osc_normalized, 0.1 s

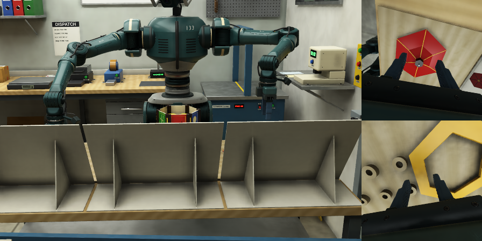R 542 -469 58, 0 0 -100, 100 -2 0, 48. L 450 358 171, 0 0 -100, 100 -1 0, 62. Base. Camera 2002 -12 597, -96 1 -28, 2 100 -1

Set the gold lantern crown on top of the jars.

[0.000, 0.008, -0.057, 0.001, 0.000, 0.015, 0.13, 0.000, 0.000, 0.000, 0.000, 0.000, 0.000, -0.14, 0.000, 0.000, 0.000]
